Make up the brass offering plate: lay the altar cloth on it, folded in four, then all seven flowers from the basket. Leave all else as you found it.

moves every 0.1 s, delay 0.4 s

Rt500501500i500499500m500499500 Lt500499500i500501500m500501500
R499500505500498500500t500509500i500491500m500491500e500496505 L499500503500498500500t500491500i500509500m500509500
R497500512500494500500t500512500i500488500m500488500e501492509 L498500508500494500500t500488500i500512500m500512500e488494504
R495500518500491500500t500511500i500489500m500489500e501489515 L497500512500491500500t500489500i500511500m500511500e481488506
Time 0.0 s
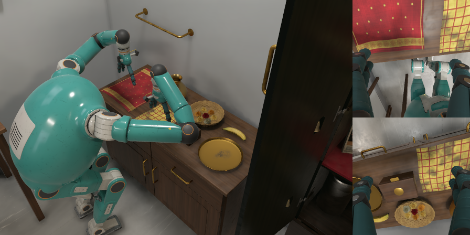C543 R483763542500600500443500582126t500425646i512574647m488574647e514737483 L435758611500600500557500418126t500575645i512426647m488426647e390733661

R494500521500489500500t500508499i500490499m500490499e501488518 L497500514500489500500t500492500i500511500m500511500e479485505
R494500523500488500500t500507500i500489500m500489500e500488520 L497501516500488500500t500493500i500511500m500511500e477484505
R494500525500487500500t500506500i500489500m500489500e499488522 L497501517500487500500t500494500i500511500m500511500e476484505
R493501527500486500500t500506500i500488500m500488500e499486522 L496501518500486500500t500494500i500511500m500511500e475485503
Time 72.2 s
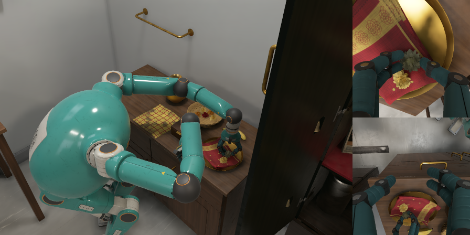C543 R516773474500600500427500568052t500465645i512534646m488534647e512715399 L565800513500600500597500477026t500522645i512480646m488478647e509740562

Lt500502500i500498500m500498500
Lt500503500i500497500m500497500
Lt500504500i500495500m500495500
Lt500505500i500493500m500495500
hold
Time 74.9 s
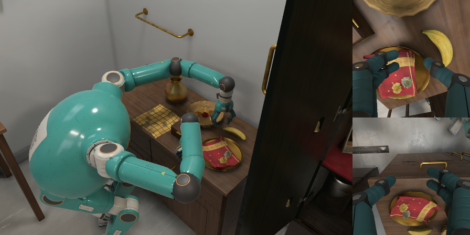C543 R516773474500600500427500568052t500465645i512534646m488534647e512716399 L558780547500600500596500529041t500530646i512472647m488472647e501730592

L494511533500485500500
L495514527500484500500
L496515522500485500500
L497515517501489500500
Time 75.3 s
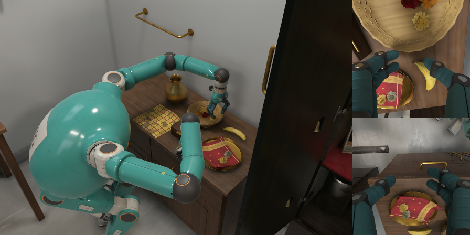C543 R516773474500600500427500568052t500465645i512534646m488534647e512716399 L554782566500600499586500551041t500530646i512472647m488472647e493730605

L498516512500493500500
L499515508
L499514505500499500500
L500508501
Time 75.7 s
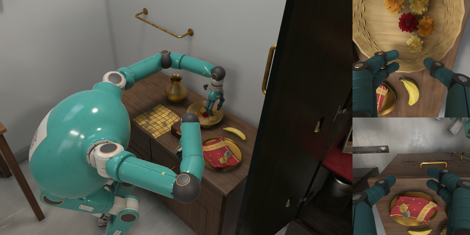C543 R516773474500600500427500568052t500465645i512534646m488534647e512716399 L552788577500600499573500569041t500530646i512472647m488472647e487732612

L500503500
hold
hold
L500504500
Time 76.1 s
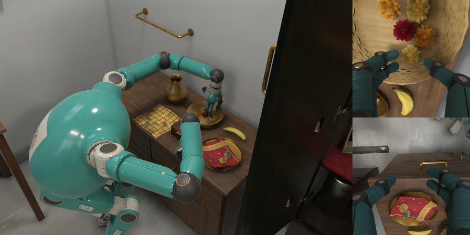C543 R516773474500600500427500568052t500465645i512534646m488534647e512716399 L551794580500600499570500572041t500530646i512472647m488472647e485735614

L499508500
L499511500
L500512500
L500511500
L500509500
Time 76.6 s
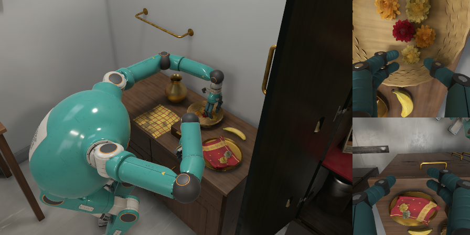C543 R516773474500600500427500568052t500465645i512534646m488534647e512716399 L551796580500600500570500572041t500530646i512472647m488472647e485735614

L500505500
L500502500
hold
hold
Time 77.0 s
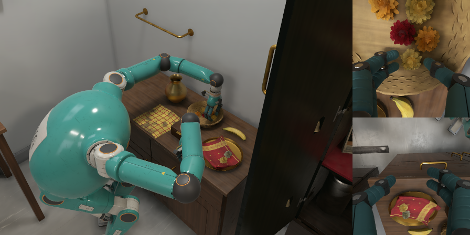C543 R516773474500600500427500568052t500465645i512534646m488534647e512716399 L551800580500600499570500572041t500530646i512472647m488472647e485737614

Lt500496500i500504500m500505500
Lt500495500i500505500
Lt500495500m500506500
Lt500495500i500505500m500506500
Lt500495500i500505500m500506500
Lt500495500i500505500m500506500
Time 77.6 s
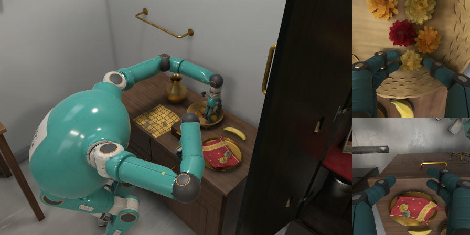C543 R516773474500600500427500568052t500465645i512534646m488534647e512716399 L551801580500600500570500572040t500529646i512472647m488473647e485738614

Lt500500499i500505500m500500499
Lt500501499i500505500m500500499
Lt500498499i500500499m500503499
Lt500494499i500501499m500505499
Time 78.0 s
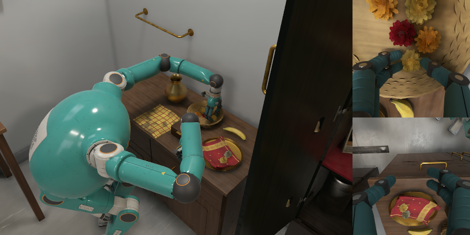C543 R516773474500600500427500568052t500465645i512534646m488534647e512716399 L551801580500600500570500572028t500523646i512478646m488479647e485738614

hold
hold
Lm500505499
hold
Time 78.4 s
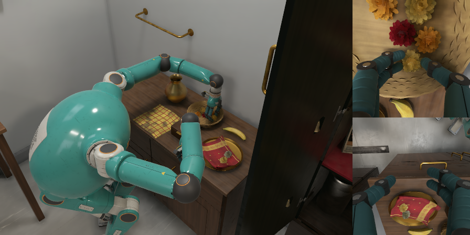C543 R516773474500600500427500568052t500465645i512534646m488534647e512716399 L551801580500600500570500572027t500524645i512482647m488479647e485738614

hold
L500493499
L500485498
L501480496i500502500
L501480494
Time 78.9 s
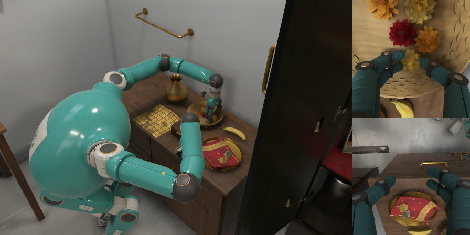C543 R516773474500600500427500568052t500465645i512534646m488534647e512716399 L551801580500600500570500572026t500523646i512481646m488479647e485738614

L501479490500501500500
L502480486500502501500t500495499m500506498
L503481481500503501500
L503482478500503500500
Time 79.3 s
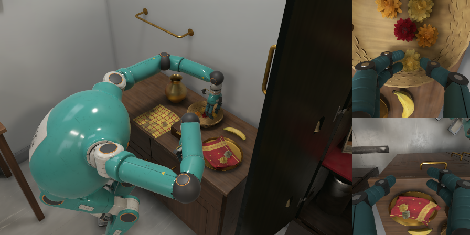C543 R516773474500600500427500568052t500465645i512534646m488534647e512716399 L551795579500600500570500572026t500523646i512481646m488479647e485736614

L503484474500503500500i500503499
L504487471500502500500e513492483
L505490468500502500500
L505492466500503500500
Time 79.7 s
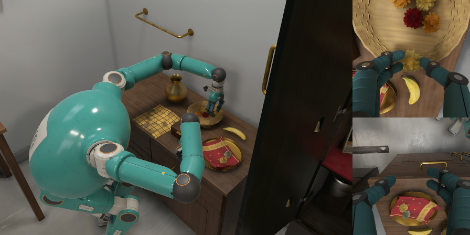C543 R516773474500600500427500568052t500465645i512534646m488534647e512716399 L552787573500600499571501570025t500523646i512481647m488479647e488733611

L505496465500503500500
L506499464500502500500
L505503465500502500500
L505505466500503499500
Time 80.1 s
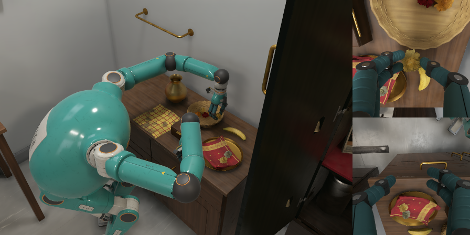C543 R516773474500600500427500568052t500465645i512534646m488534647e512715399 L554781559500600500574500567025t500523646i512482646m488480647e494730604

L505508467
L504511468500502500500
L504514473500503500500
L504516477500503500500
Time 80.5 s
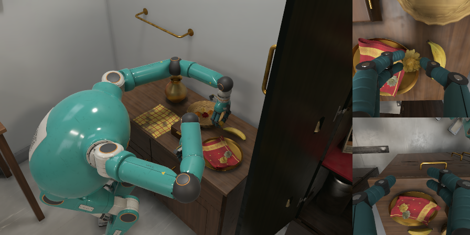C543 R516773474500600500427500568052t500465645i512534646m488534647e512715399 L557781544500600500577500564025t500523646i512482646m488480647e500730593

L503517481500502500500
L502518484499502499500
L501519488499502499500
L501520491500501500500
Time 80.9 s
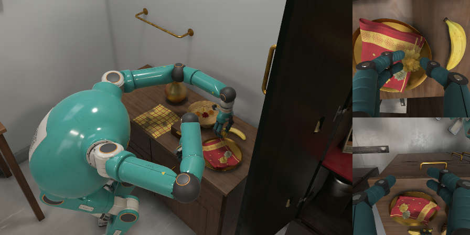C543 R516773474500600500427500568052t500465645i512534646m488534647e512715399 L559786531500600500579500561025t500523646i512482646m488480647e505733583

L501519495
L501516497
L501510499
hold
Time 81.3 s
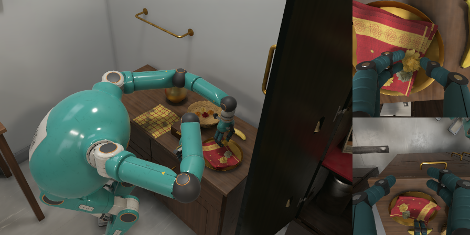C543 R516773474500600500427500568052t500465645i512534646m488534647e512715399 L560793525500600499581500559025t500523646i512482646m488480647e506737577

hold
hold
Lt500497499i500501500m500503499
Lt500499500i500501500m500501500
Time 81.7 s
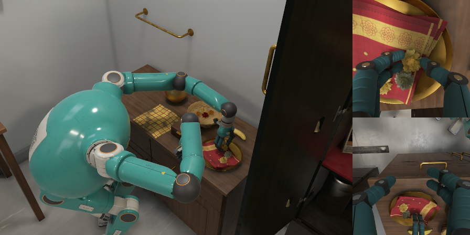C543 R516773474500600500427500568052t500465645i512534646m488534647e512715399 L561800523500600500581500559025t500523646i512482646m488480647e507740575

Lt500502500i500498500m500498500
Lt500503500i500497500m500497500
Lt500504500i500496500m500496500
Lt500506500i500492500m500493500
Li500493500m500495500
hold
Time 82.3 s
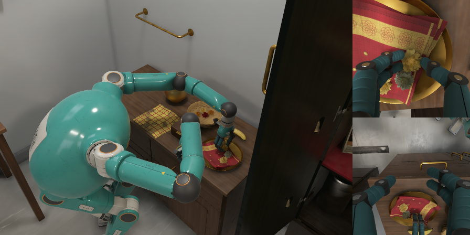C543 R516773474500600500427500568052t500465645i512534646m488534647e512715399 L561800523500600500581500559027t500524646i512481647m488479647e507740575

Lt500500499
hold
hold
hold
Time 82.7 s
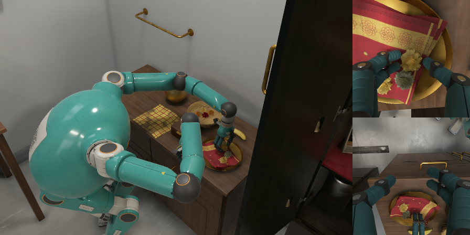C543 R516773474500600500427500568052t500465645i512534646m488534647e512715399 L561800523500600500581500559039t500529646i512474647m488473647e507740575

L499492501
L499484503
L499480506500498500500
L498481510500495500500
L497480515500490500500
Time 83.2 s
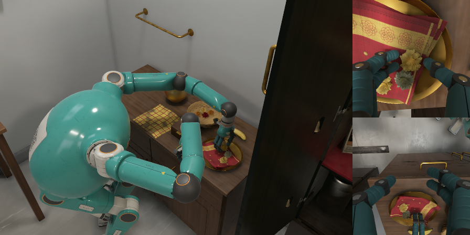C543 R516773474500600500427500568052t500465645i512534646m488534647e512715399 L561800523500600500581500559041t500529645i512472647m488472647e507740575

L497480520500486500500
L496481525500484501500
L495484531500483501500
L494486536500483500500
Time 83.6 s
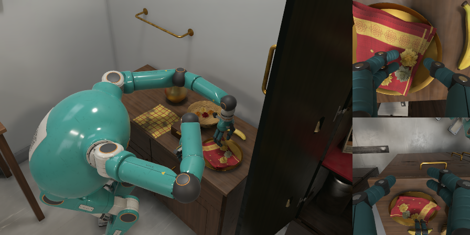C543 R516773474500600500427500568052t500465645i512534646m488534647e512715399 L560792526500600500579500562041t500529645i512472647m488472647e506736578

L494489540500483500500
L493492543500483501500
L493494545500484501500
L493498547500484500500
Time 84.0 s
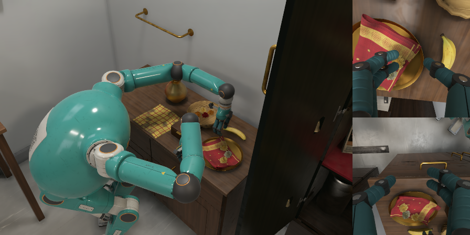C543 R516773474500600500427500568052t500465645i512534646m488534647e512715399 L558783539500600500560500580041t500529645i512472647m488472647e503733587

L492502547500483500500
L493504544500483500500
L494506540500484501500e481497522
L494509536500484501500
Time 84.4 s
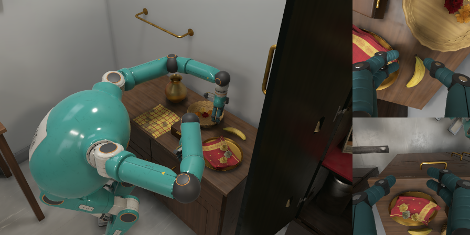C543 R516773474500600500427500568052t500465645i512534646m488534647e512715399 L554780557500600499539500592041t500529645i512472647m488472647e496731601

L495511533501484500500
L496513527501484500500
L496515522500484500500
L497516517500488500500
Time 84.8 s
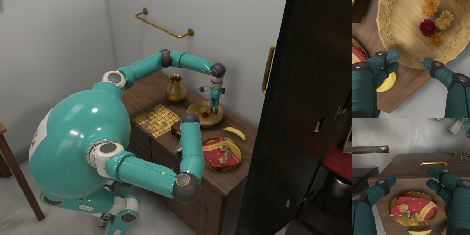C543 R516773474500600500427500568052t500465645i512534646m488534647e512715399 L551782576500600499514501599041t500529645i512472647m488472647e487730612

L498516512500493500500
L499515507500496500500
L499514504
L500508502
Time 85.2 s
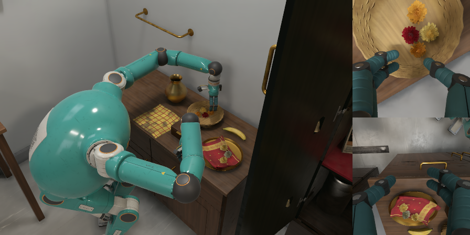C543 R516773474500600500427500568052t500465645i512534646m488534647e512715399 L549788587500600500491500600041t500529645i512472647m488472647e481731618

L500503501
hold
hold
L500503500500498500500
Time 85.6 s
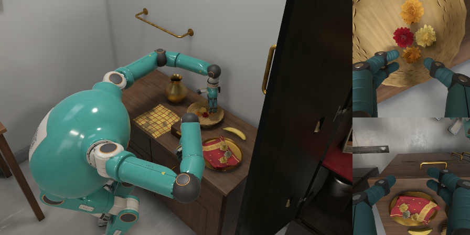C543 R516773474500600500427500568052t500465645i512534646m488534647e512715399 L548794590500600500486500599041t500529645i512472647m488472647e479734619

L500508500500496500500
L500511499500494500500
L501512499500493500500
L501512499500493500500
L500510500500494500500
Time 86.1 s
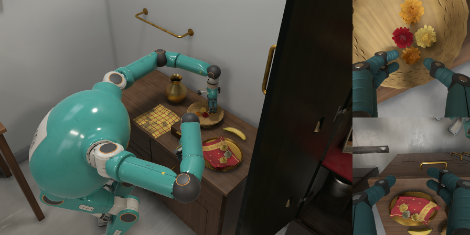C543 R516773474500600500427500568052t500465645i512534646m488534647e512715399 L548796590500600500484500599041t500529645i512472647m488472647e479734619

L500505500
hold
hold
hold
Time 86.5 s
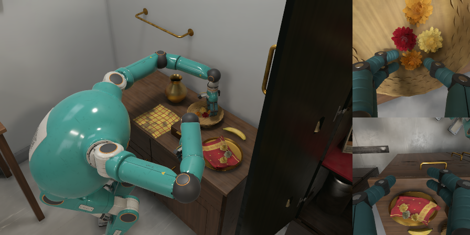C543 R516773474500600500427500568052t500465645i512534646m488534647e512715399 L548801590500600500474500597041t500529645i512472647m488472647e480736619

Lt500496500i500505500m500506499
hold
Lt500496500i500505500m500506500
Lt500496500i500505500m500505500
Lt500496500i500505500m500504500
Lt500496500i500505500m500505500
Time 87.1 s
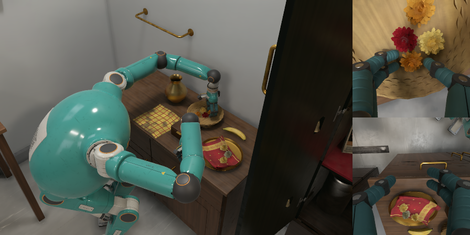C543 R516773474500600500427500568052t500465645i512534646m488534647e512715399 L548801590500600500473500596039t500529645i512473647m488473647e480737619

Lt500501500i500505500m500500499
Li500502500m500500499
Lt500496499i500502499m500503499
Lt500494499
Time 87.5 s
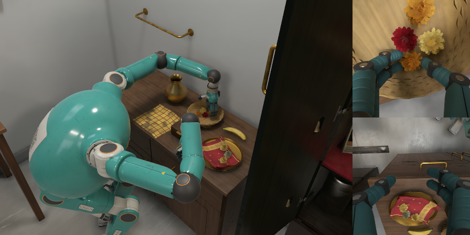C543 R516773474500600500427500568052t500465645i512534646m488534647e512715399 L548801590500600500473500596029t500524645i512478647m488478647e480737619

Li500501499
Lt500496499
Lt500497499i500502499
hold
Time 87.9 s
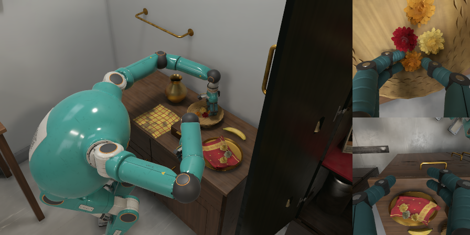C543 R516773474500600500427500568052t500465645i512534646m488534647e512715399 L548801590500600500473500596027t500524645i512481647m488479646e480737619

Lm500504499
L500496499
L500489499
L500483497
L500480494500501500500
L500480490500503500500i500502500
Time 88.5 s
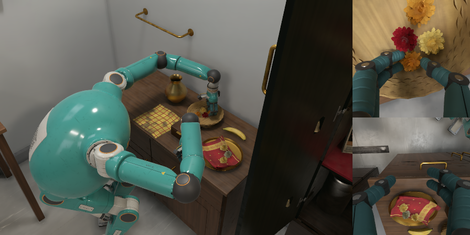C543 R516773474500600500427500568052t500465645i512534646m488534647e512715399 L548801590500600500473500596026t500523645i512481646m488479646e480737619

L500480487500506500500t500496499
L500481482500508500500
L500481477500509500500
L500483472500510501500
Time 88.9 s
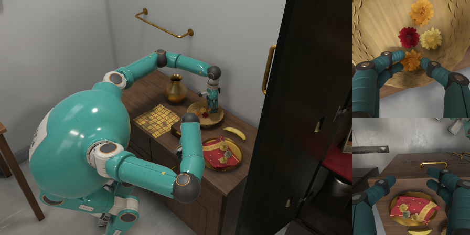C543 R516773474500600500427500568052t500465645i512534646m488534647e512715399 L548795588500600499473501596026t500523645i512481646m488479646e480735619

L500485468500510501500m500504499
L499488464500509500500e514494485
L500491462500509500500
L500494461500509500500
